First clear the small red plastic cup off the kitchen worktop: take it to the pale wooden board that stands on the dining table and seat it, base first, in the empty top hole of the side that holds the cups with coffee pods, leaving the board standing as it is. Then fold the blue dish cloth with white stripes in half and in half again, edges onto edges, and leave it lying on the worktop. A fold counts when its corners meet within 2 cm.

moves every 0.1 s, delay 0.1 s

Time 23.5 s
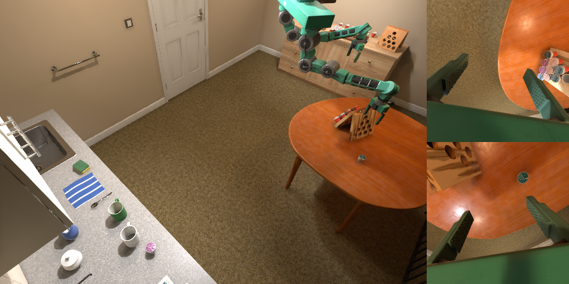C547 R775786567500600500531500405100e705726630 L801766740500600500513500401104e713726764

B489493492
B482489488
B476484483
B470480479
B465477475
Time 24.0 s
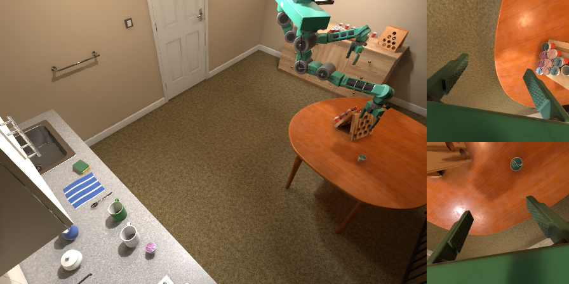C547 R757786553500600500526500404100e690726620 L792766724500600500508500400104e705726753

B460474471
B455471468
B450468465
B447466463
B444464460
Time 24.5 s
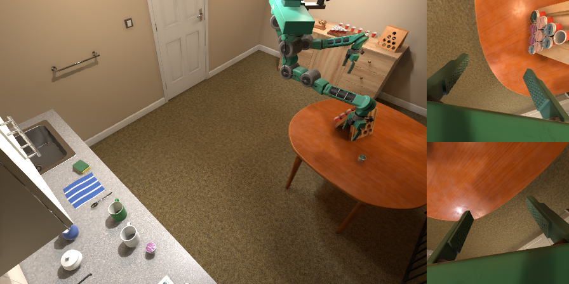C547 R711786523500600500514500401100e654726598 L768766689500600500495500400104e685726729

B442463459
B440462458
B440462458
B440462457
B441463458
